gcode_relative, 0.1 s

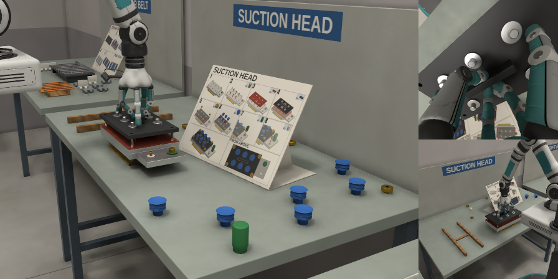R 475 25 128, -1 -1 -100, 100 -7 -1, 10, tips 0 -13 146, 89 -29 145, 8 11 146, -8 11 145, -91 -30 145. Base. Camera -127 -1330 526, 51 80 -31, 84 -54 0

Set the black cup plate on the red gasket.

G91 G1 X0.1 Y0.2 Z-2.2 A0.0 B0.0 C0.0 S0.1
